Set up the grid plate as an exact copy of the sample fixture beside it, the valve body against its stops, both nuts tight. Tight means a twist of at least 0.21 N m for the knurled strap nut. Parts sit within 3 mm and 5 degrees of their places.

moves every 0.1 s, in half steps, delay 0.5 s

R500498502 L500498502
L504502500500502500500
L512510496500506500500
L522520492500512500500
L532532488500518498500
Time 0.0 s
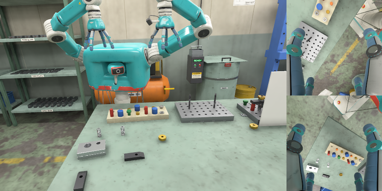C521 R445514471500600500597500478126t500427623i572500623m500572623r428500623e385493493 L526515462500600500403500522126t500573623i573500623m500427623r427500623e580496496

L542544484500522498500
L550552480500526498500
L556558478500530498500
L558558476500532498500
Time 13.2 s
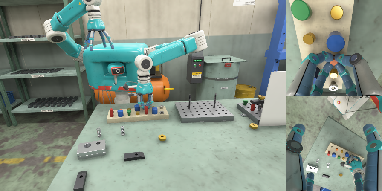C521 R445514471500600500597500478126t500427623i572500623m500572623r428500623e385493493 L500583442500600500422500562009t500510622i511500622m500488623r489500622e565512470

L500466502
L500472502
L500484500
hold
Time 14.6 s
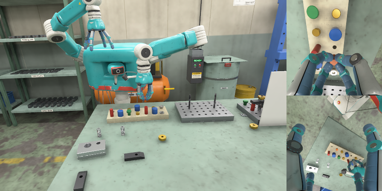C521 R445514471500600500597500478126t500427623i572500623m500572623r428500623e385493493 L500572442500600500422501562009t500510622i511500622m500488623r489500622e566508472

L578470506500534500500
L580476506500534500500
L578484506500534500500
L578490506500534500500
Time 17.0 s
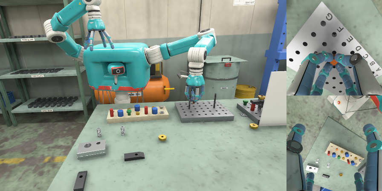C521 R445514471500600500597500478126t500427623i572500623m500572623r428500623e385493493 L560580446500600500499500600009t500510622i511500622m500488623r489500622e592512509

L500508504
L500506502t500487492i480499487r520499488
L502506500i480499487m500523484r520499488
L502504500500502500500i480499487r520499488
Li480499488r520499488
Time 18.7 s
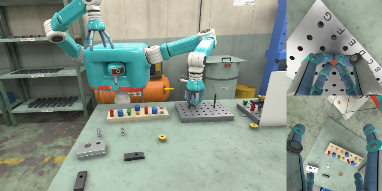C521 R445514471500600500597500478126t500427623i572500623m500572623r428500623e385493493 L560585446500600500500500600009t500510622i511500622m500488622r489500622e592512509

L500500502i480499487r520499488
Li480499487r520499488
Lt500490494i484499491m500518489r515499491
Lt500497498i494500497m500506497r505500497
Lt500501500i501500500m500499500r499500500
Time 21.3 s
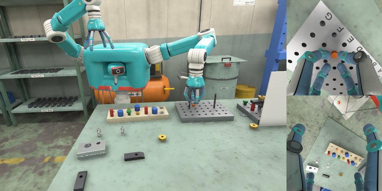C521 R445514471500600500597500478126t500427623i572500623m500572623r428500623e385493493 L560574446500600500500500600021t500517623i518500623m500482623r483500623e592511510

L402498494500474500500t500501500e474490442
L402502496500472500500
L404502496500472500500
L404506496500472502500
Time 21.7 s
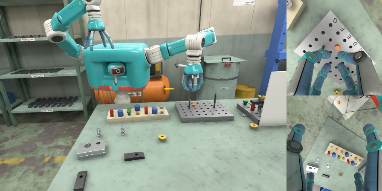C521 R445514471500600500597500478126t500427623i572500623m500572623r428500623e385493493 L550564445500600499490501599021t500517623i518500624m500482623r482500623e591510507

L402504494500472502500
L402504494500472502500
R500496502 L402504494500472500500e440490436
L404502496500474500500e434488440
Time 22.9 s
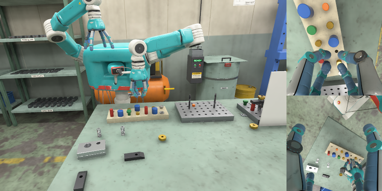C521 R445514471500600500597500478126t500427623i572500623m500572623r428500623e385493493 L486568440501600500434500575022t500518623i518500624m500482623r482500623e555506466

L490550498
L498546500500500502500
L500536502
L500528502
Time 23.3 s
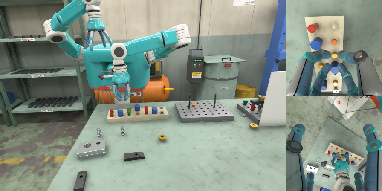C521 R445514471500600500597500478126t500427623i572500623m500572623r428500623e385493493 L470573439501600500424501565022t500518623i518500624m500482623r482500623e540507459

L500520502
L500510502
hold
hold
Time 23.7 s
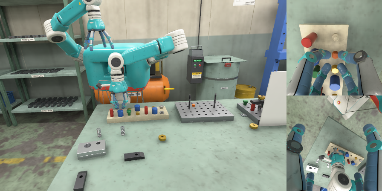C521 R445514471500600500597500478126t500427623i572500623m500572623r428500623e385493493 L470582439500600500423500564022t500518623i518500624m500482623r482500623e538512457

hold
L504498504
L504498506
Li501500499
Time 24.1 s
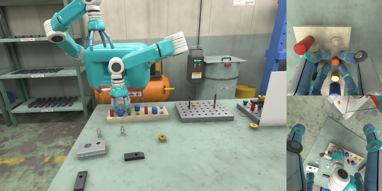C521 R445514471500600500597500478126t500427623i572500623m500572623r428500623e385493493 L470586439500600500424500564022t500518623i517500623m500482623r482500623e538514457

L502498504500502498500
hold
L500498502500500500500i501500500
Lt500497500i497500500m500503500r503500500
Lt500496501m500504501r504500501
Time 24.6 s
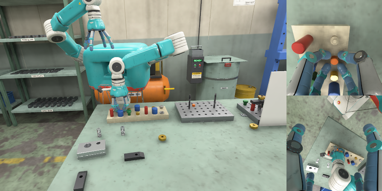C521 R445514471500600500597500478126t500427623i572500623m500572623r428500623e385493493 L470586440500600500424500565022t500518623i518500623m500482623r482500623e538514457

hold
Lt500495500i496500500m500505500r505500500
Lt500494500m500506500r506500500
Lt500494500i496500501m500506500r506500500
Lt500499499i499500500m500502499r502500499
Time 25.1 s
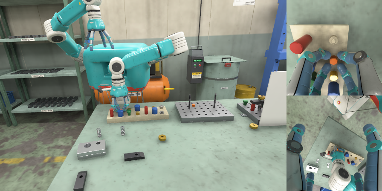C521 R445514471500600500597500478126t500427623i572500623m500572623r428500623e385493493 L470586440500600500424500565017t500515623i516500623m500485623r484500623e538514457

Lt500493495i491500495m500511494r509500494
Lt500487492i483500489m500519488r517500489
L500498500t500483489i478500485m500524484r522500485
L500490502t500484490i479500486m500523485r521500486
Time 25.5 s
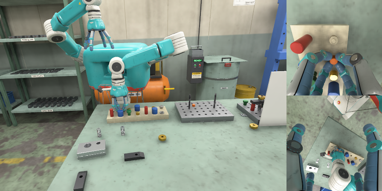C521 R445514471500600500597500478126t500427623i572500623m500572623r428500623e385493493 L470585440500600500424500565011t500512625i514500624m500487625r488500624e538513457

L500480502i479500487r520500487
L502474502t500485491
L502474502
L502470502
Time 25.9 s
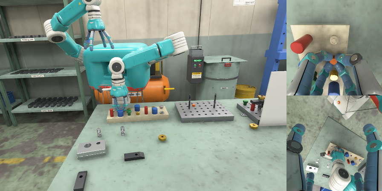C521 R445514471500600500597500478126t500427623i572500623m500572623r428500623e385494493 L470586440500600500424500565009t500511623i513500622m500488623r490500622e538514457

L502466500
L502468500
L502472500
L500484502
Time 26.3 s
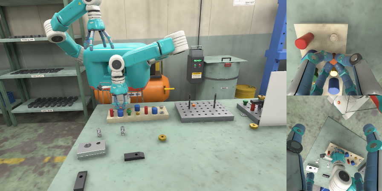C521 R445514471500600500597500478126t500427623i572500623m500572623r428500623e385493493 L470582440500600500424500565008t500510623i513500622m500488623r490500622e539512457

hold
L500496502
hold
hold
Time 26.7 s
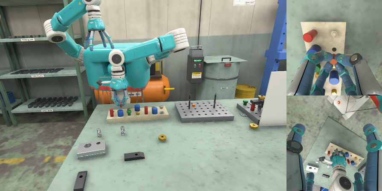C521 R445514471500600500597500478126t500427623i572500623m500572623r428500623e385493493 L471576440500600500424500565008t500510623i513500622m500488623r490500622e540509458

hold
L508488502e506488506
L518478502
L530464504
L542454504
L560456506
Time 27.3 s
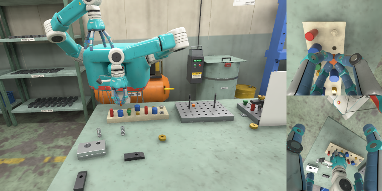C521 R445514471500600500597500478126t500427623i572500623m500572623r428500623e385493493 L471575440500600500424500565008t500510623i513500622m500488623r490500622e540509458

L576466508
L590478508500502500500
L596490508
L598496508500502500500t500486492i479499487m501523485r519499488e576502554
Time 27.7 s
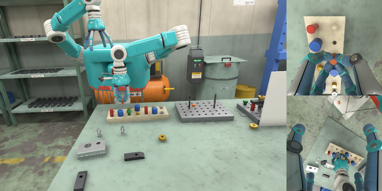C521 R445514471500600500597500478126t500427623i572500623m500572623r428500623e385493493 L476570440500600500424500565008t500510623i513500622m500488623r490500622e546505462

L598498508
L598496508500502500500i479499487m501523485r519499488
L598496506500504500500i479499487m501523484r519499488
L596494506i479499487m501523484r519499488
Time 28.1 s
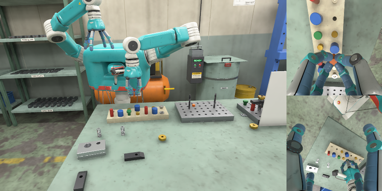C521 R445514471500600500597500478126t500427623i572500623m500572623r428500623e385494493 L493564441500600499424500565008t500510622i513500622m500488623r490500622e562505471

L596496506i479499487m501523484r519499488
L598496504498502498500i479499487m501523485
L600498504498502500500i479499487m501523485
L600496504i479499487m502523485r519499489
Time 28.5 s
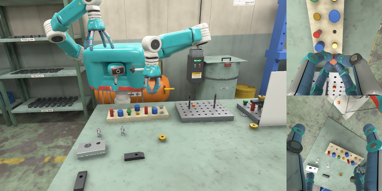C521 R445514471500600500597500478126t500427623i572500623m500572623r428500623e385494493 L514565443499600499425500567008t500510623i513500622m500488623r490500622e577507484

L600494506500502500500i479499487m502523485r519499489
L600492506i479499487m502523485r519499489
L600492506498502500500i479499487m502523485r519499488
L600492506498502500500i479499487m502523485r519499488
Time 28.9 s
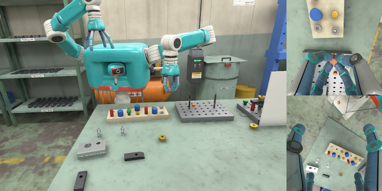C521 R445514471500600500597500478126t500427623i572500623m500572623r428500623e385494493 L535564443500600498427501568008t500510623i513500622m500488623r490500622e587509499

L598492506i479499487m502523485r519499488
L588496506500502498500i479499487m502523485r519499488
L572502504i479499487m502523485r519499488
L548512502500502500500i479499487m502523485r519499488
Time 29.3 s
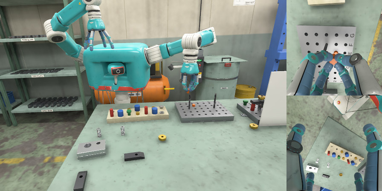C521 R445514471500600500597500478126t500427623i572500623m500572623r428500623e385494493 L560564445499600498428500569008t500510623i513500622m500488623r490500623e592511512

L526524502i479499487m502523485r519499488
L512536502i479499487m502523485r519499488
L504542500t501486492i479499487m502523485r519499488
L502544500t501486492i479499487m502523485r519499488
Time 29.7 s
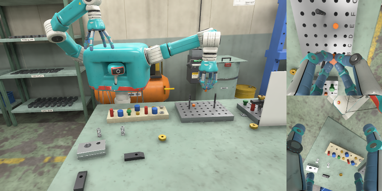C521 R445514471500600500597500478126t500427623i572500623m500572623r428500623e385494493 L579564446499600498429501570008t500510623i513500622m500488623r490500622e593511518

L502544502i479499486m502523484r519499488
L500536502i479499486m502523484r519499488
L500526502i479499486m502523484r519499488
L500512502t501486492i479499487m502523485r519499488
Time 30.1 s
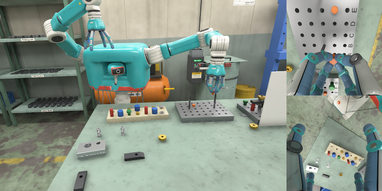C521 R445514471500600500597500478126t500427623i572500623m500572623r428500623e385494493 L583572446499600498429501570008t500510623i513500622m500488623r490500622e594511518

Lt501486492i479499487m502523485r519499488
Lt501486492i479499487m502523485r519499488
Lt501486492i479499487m503523485r519499488
L500498502t501486492i479499487m503523485r519499488
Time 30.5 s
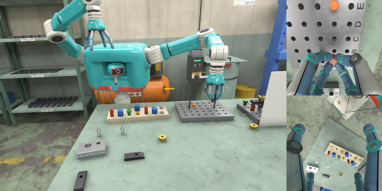C521 R445514471500600500597500478126t500427623i572500623m500572623r428500623e385494493 L583580446499600498429501570008t500510623i513500622m500488623r490500622e593512517

L498500502i479499486m503523484r519499488
L498502502i479499486m503523484r519498488
L498504502t501486491i479498486m503523484r519498488
L498506502t501486492i479498487m503523485r519498488
L498506502t501486492i479498487m503523485r519498488
L500504502t501486492i479498487m503523485r519498489
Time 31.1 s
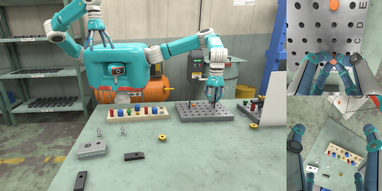C521 R445514471500600500597500478126t500427623i572500623m500572623r428500623e385494493 L583581446499600498429501570008t500510623i513500622m500488623r490500622e593512517

L500504502t501486492i479498487m503524485r518498489
Lt501486492i479498487m503524485r518498489
Lt501486492i479498487m503524484r518498488
Lt501486492i479498487m503524484r518498488
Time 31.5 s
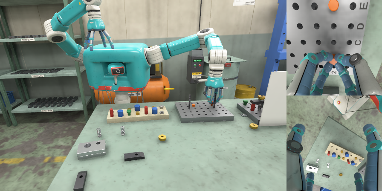C521 R445514471500600500597500478126t500427623i572500623m500572623r428500623e385494493 L583583446499600498429501570008t500510623i513500622m500488623r490500622e593512517

Lt501486492i479498487m503524484r518498489
L500502502t501486492i479498487m503524484r518498489
Lt501486492i479498487m503524484r518498489
Lt501486492i479498487m503524484r518498489
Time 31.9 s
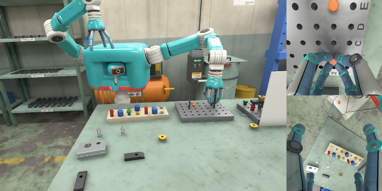C521 R445514471500600500597500478126t500427623i572500623m500572623r428500623e385494493 L583583446499600497429501570008t500510623i513500622m500488623r490500622e593512517

L502500502t501486492i479498487m503524484r518498489
Lt501487492i479498487m503524484r518498489
Lt501486492i479498487m503524484r518498489
Lt501486492i479498487m503524484r518498489
Lt501486492i479498487m503524484r518498489
Lt501487492i479498487m503524484r518498489
L502500502500500498500t501487492i479498487m503524484r518498489
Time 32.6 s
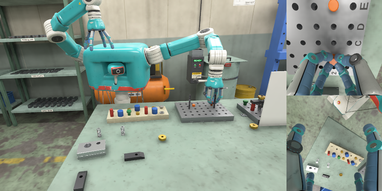C521 R445514471500600500597500478126t500427623i572500623m500572623r428500623e385494493 L583583446499600497429501570008t500510623i513500622m500488623r490500622e593512517

L500498502t501487492i479498487m503524484r517498490
L500496504502498498500t501487492i479498487m503524484r517498490
Lt501487492i479498487m503524484r517498489
L500494502500500498500t501487492i478498486m503524484r518498489
Lt501487492i478498486m503524484r518498489
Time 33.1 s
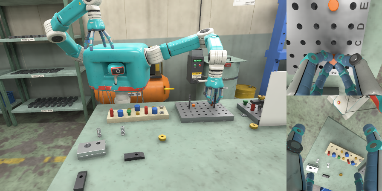C521 R445514471500600500597500478126t500427623i572500623m500572623r428500623e385494493 L583583446499600497429501570008t500510623i513500622m500488623r490500622e593512517

L502496500t501487492i479498486m503524483r517498489
Lt501487492i479498486m503524483r517498489
Lt501487492i479498486m503524483r517498489
Lt501487492i479498487m503524484r517498490
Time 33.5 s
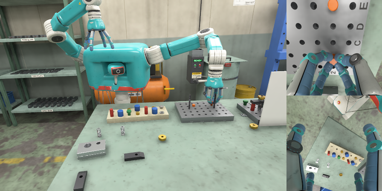C521 R445514471500600500597500478126t500427623i572500623m500572623r428500623e385494493 L583583446500600498428501570008t500510623i513500622m500488623r490500622e593512517

L502498500t501487492i479498487m503524484r517498490
Lt501487492i479498487m503524484r517498490
Lt501487492i479498486m504524484r517498490
Lt501487492i479498486m504524484r517498490
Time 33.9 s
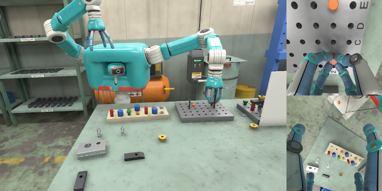C521 R445514471500600500597500478126t500427623i572500623m500572623r428500623e385494493 L583582446501600498429502570008t500510623i513500622m500488623r490500622e593512517

Lt501487492i479498486m504524484r517498490
Lt501487493i479498487m504524484r517498490
L500498502t501487493i479498487m504524484r517498490
L500500502t501487493i479498487m504524484r517497490
L500500502t501486492i479498487m504524484r517497490
L500500502t501486492i479498487m504524484r517497490
Lt501486492i479498487m504524484r517497490
Lt501486492i479498487m504524484r517497490
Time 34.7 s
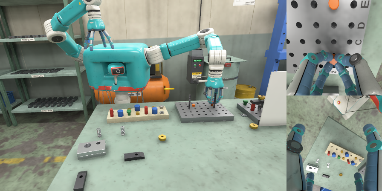C521 R445514471500600500597500478126t500427623i572500623m500572623r428500623e385494493 L583583446501600498429502570008t500510623i513500622m500488623r490500622e593512517

Lt501487492i479498487m504524484r517497490
Lt501487492i479498486m504524484r517497490
L500498500t501487492i479498486m504524484r517497490
L500500500t501487492i479498486m504524484r517497490
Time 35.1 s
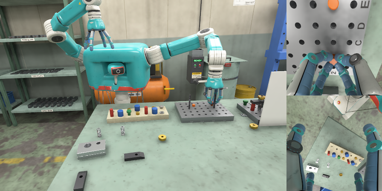C521 R445514471500600500597500478126t500427623i572500623m500572623r428500623e385494493 L583583446501600498429502570008t500510623i513500622m500488623r490500622e593512517

L500504502t501487492i479498486m504524484r517497490
L500506502t501487492i479498486m504524484r517497490
L500504500t501487492i479498487m504524484r517497490
L500504500t501487492i479497487m504524484r517497490
L500504502t501487492i479497487m504524484r517497490
Lt501487492i479497486m504524484r517497490
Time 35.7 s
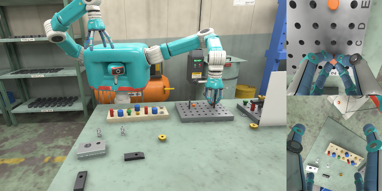C521 R445514471500600500597500478126t500427623i572500623m500572623r428500623e385494493 L583584446501600498429502570008t500510623i512500622m500488623r490500622e593512517

Lt501487493i479497487m504524484r517497490
Lt501487493i479497487m504524484r517497490
Lt501487493i479497487m504524484r517497490
Lt501490495i483498491m502519489r513498493
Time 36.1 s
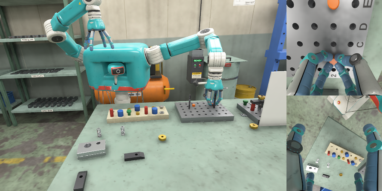C521 R445514471500600500597500478126t500427623i572500623m500572623r428500623e385494493 L583585446501600498429502570008t500510622i512500622m500488623r490500622e593512516

Lt500497498i494499497m501507497r505499498
Lt500501500i501500500m500499500r499500500
Lt500502500i502500500m500498500r498500500
Lt500503500i503500500m500497500r496500500
Lt500504500i503500500m500496500r495500500
Lt500507500i506500500m500494500r492500500
Lt500508501m500494501r491500501
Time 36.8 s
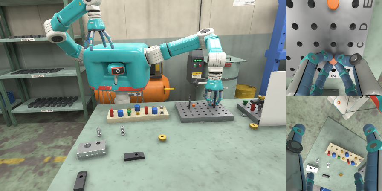C521 R445514471500600500597500478126t500427623i572500623m500572623r428500623e385494493 L583585446501600498429502570009t500511623i513500623m500488623r490500623e593512516

Lt500508501i506500501m500494501r492500501
Lt500507502i505500501m500495501r493500502
Lt500504502i499500501m500497501r497500502
Lt500497499i495500498m500506498r504500498
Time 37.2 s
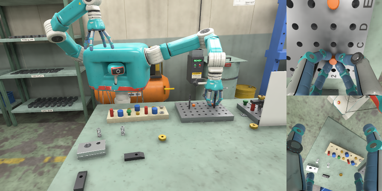C521 R445514471500600500597500478126t500427623i572500623m500572623r428500623e385494493 L583585446501600498429502570014t500513622i516500622m500485622r487500622e593512516

Lt500491496i486500494m500515493r513500494
Lt500486494i480500490m500522489r520500490
Lt500490495i485500492m500515492r515500492
Lt500497499i493500497m500507497r505500498
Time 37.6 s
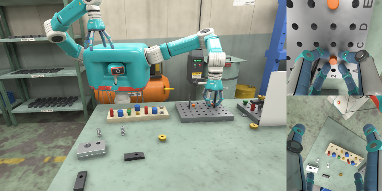C521 R445514471500600500597500478126t500427623i572500623m500572623r428500623e385494493 L583585446501600498429502570026t500520622i522500623m500480623r480500623e593512516

Lt500503501i501500501m500499501r496500502
Lt500503502i502500501m500498501r495500503
L500486502t500503502i503500502m500497502r495500503
L500472502t500503502
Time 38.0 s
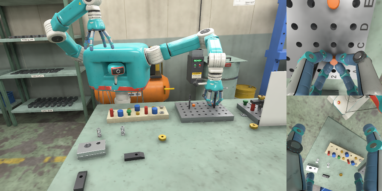C521 R445514471500600500597500478126t500427623i572500623m500572623r428500623e385494493 L583586446501600498429502570010t500512620i513500620m500489619r490500618e593512516

L500454502t500504502i504500502m500494502r495500502
L498438502i503500501
L498424500i502500501m500496501
L494420500
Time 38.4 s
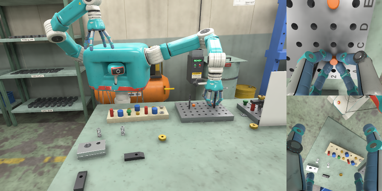C521 R445514471500600500597500478126t500427623i572500623m500572623r428500623e385494493 L583585446501600498429502570015t500515621i516500621m500487621r486500621e593512516

L472436500
L446464500502498500500
L422486498
L410498496500498500500
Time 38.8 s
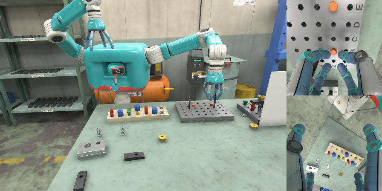C521 R445514471500600500597500478126t500427623i572500623m500572623r428500623e385494493 L583571446501600498429502570024t500519623i519500623m500481623r481500623e593511519

L404502496500496500500
L404504498
L402502496500498502500
L404502494500496502500
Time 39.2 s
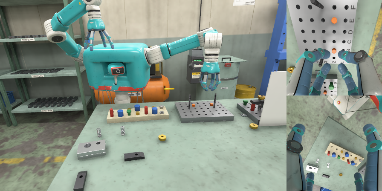C521 R445514471500600500597500478126t500427623i572500623m500572623r428500623e385494493 L572564446501600499428501569024t500519623i519500623m500481623r481500623e593510516

L404502496e474496440
L408502498502498500500
L408500498500498500500
L408504498500496500500
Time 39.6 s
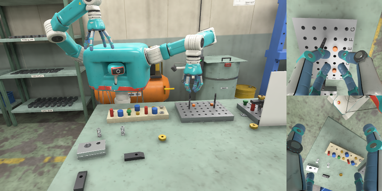C521 R445514471500600500597500478126t500427623i572500623m500572623r428500623e385494493 L551566445501600499427501568024t500519623i519500623m500481623r481500623e590511506

L408506498
L414508498500498502500
L436520498
L460532498
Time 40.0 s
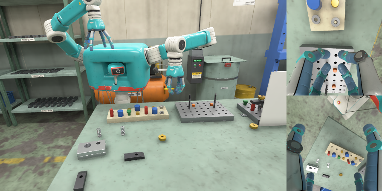C521 R445514471500600500597500478126t500427623i572500623m500572623r428500623e385494493 L531567444501600499425501566024t500519623i519500623m500481623r481500623e584510493

L484542500
L496548502
L500540502500500500500
L500526502
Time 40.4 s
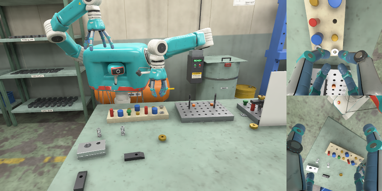C521 R445514471500600500597500478126t500427623i572500623m500572623r428500623e385494493 L513570443500600499424501565024t500519623i519500623m500481623r481500623e575511480

L500512502e498498498
hold
hold
hold
